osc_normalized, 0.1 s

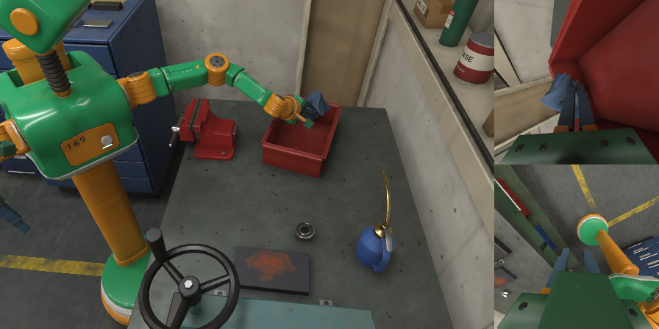R 261 -209 186, -2 14 -99, -98 -17 0, 30. L 306 645 71, -5 82 -57, 1 -57 -82, 5. Camera 876 -102 771, -54 44 -72, 64 77 0

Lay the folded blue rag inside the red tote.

[0.001, 0.003, 0.001, 0.000, 0.000, 0.000, 0.26, 0.037, -0.035, -0.057, -0.036, 0.005, -0.004, 1.00]
